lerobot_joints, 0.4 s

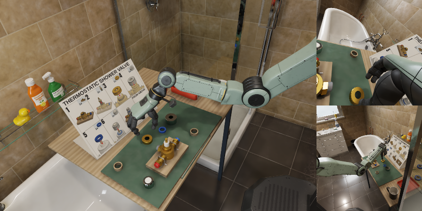R joints -13 39 67 17 -72 -28, 768 238 914, 1 0 -100, 76 65 0, 56, tips 20 19 148, 31 94 150, 8 94 150, -14 48 80. Torso joints 669. Camera 342 872 1691, 36 -67 -65, -91 -41 -9
{"j1.pos": -13.4, "j2.pos": 38.6, "j3.pos": 66.6, "j4.pos": 16.6, "j5.pos": -71.8, "j6.pos": -27.6, "grip.pos": 48, "thumb_x.pos": 19.5, "thumb_y.pos": 19.1, "thumb_z.pos": 148.3, "index_x.pos": 30.7, "index_y.pos": 93.6, "index_z.pos": 149.8, "middle_x.pos": 8.3, "middle_y.pos": 93.9, "middle_z.pos": 150.1, "ring_x.pos": -13.6, "ring_y.pos": 48.3, "ring_z.pos": 79.7, "t1.pos": 669.4}

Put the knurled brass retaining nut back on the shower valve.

{"j1.pos": -11.9, "j2.pos": 40.8, "j3.pos": 53.4, "j4.pos": 24.2, "j5.pos": -65.7, "j6.pos": -43.3, "grip.pos": 48, "thumb_x.pos": 19.6, "thumb_y.pos": 19.9, "thumb_z.pos": 148.3, "index_x.pos": 30.7, "index_y.pos": 93.7, "index_z.pos": 149.8, "middle_x.pos": 8.3, "middle_y.pos": 93.9, "middle_z.pos": 150.0, "ring_x.pos": -13.6, "ring_y.pos": 48.5, "ring_z.pos": 79.0, "t1.pos": 669.4}
